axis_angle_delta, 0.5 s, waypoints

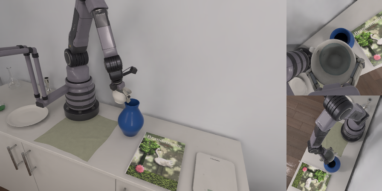R 301 -92 235, 1 38 -93, 94 -31 -12, 81. Camera 597 -736 664, -25 83 -51, 94 33 8

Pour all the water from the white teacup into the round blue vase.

position: 1.0 0.8 -0.1; rotation: -0.75 0.66 0.00 10.7; gripper: 7.2
